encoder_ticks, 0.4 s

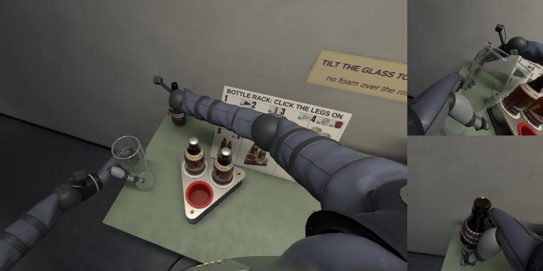R joints 54 11 -67 52 10 -57 115, 737 -111 976, 37 31 -88, 65 -76 0, 90, tips 15 -6 125, 21 98 127, 4 100 126, -12 100 121, -27 97 106. L joints 23 44 -58 88 135 -21 -22, 483 80 983, -16 -89 -43, -98 17 0, 88, tips 15 5 124, 21 -99 126, 4 -98 125, -12 -99 121, -28 -99 105. Torso joints 898. Base. Head -19 54. Camera 119 -24 1599, 55 -18 -81, -32 -95 0
2659,2175,1282,2642,2157,1398,3351,90,15,-6,125,21,98,127,4,100,126,-12,100,121,-27,97,106,2314,2551,1393,3046,3584,1812,1794,88,15,5,124,21,-99,126,4,-98,125,-12,-99,121,-28,-99,105,898,0,0,2048,1837,2667

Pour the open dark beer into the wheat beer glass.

2659,2176,1283,2643,2157,1397,3352,83,15,-2,125,21,100,126,4,96,126,-12,94,121,-27,92,108,2314,2551,1392,3047,3584,1813,1794,78,15,0,124,21,-94,126,4,-93,125,-12,-93,121,-28,-95,107,898,0,0,2048,1837,2667
